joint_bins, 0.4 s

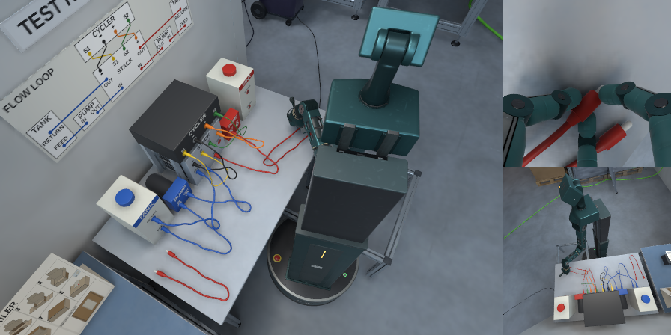R joints -30 6 105 15 -80 118, 444 182 837, 32 -21 -92, -9 -98 19, 20, tips 0 -15 151, 19 11 151, -14 8 151. Torso joints 705. Base. Camera -508 115 2055, 47 18 -86, 25 -97 -6

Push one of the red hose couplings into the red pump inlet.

81 110 123 43 173 153 8 128 128 128 128 128 128 128 128 128 128 128 128 128
